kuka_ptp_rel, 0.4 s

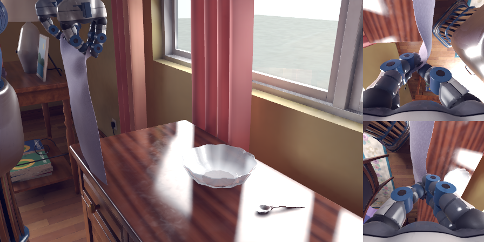R joints 67 -25 -16 136 -6 45 -36, 87 -452 360, 5 -5 -100, 71 -70 7, 0, tips 0 -5 114, 15 7 119, -16 9 119. L joints -45 53 38 91 -43 67 54, 261 -278 360, 5 -5 -100, -70 71 -7, 0, tips 0 -1 112, 17 -14 116, -15 -33 116. Torso joints 248. Camera -658 -856 483, 91 22 -35, 23 -97 0

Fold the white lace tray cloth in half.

L: PTP_REL {A1 -0.11, A2 0.04, A3 0.01, A4 -0.19, A5 0.06, A6 0.13, A7 -0.02}
